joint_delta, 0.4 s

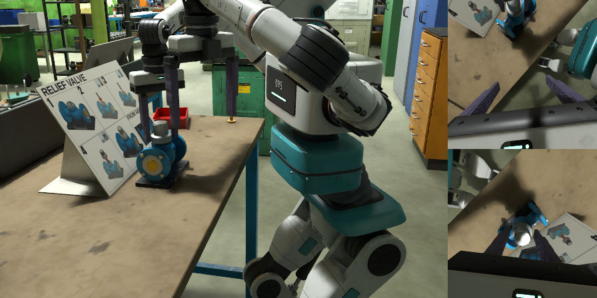R joints 135 10 -124 85 -42 77 131, 454 -44 116, 0 0 -100, 97 25 0, 64. L joints 124 39 -85 100 122 -110 -1, 380 169 218, 0 0 -100, -93 -36 0, 128. Torso joints 256. Base. Camera 549 1021 463, -22 -91 -35, -97 25 -2

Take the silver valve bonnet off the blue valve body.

R514491479500521489608460 B500500500
